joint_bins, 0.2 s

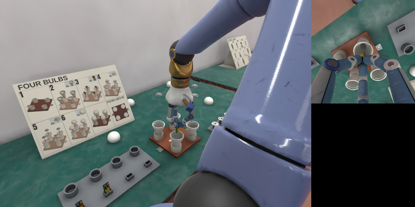R joints -89 -32 -117 115 -36 55 -42, 362 -261 138, 0 0 -100, 84 54 0, 6, tips 0 -12 146, 8 4 145, -10 6 146. Torso joints 497. Base. Camera 24 125 491, 68 -57 -47, -65 -76 -2

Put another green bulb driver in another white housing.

123 124 123 130 123 123 133 0 128 128 128 128 128 128 128 128 128 128 128 128 128
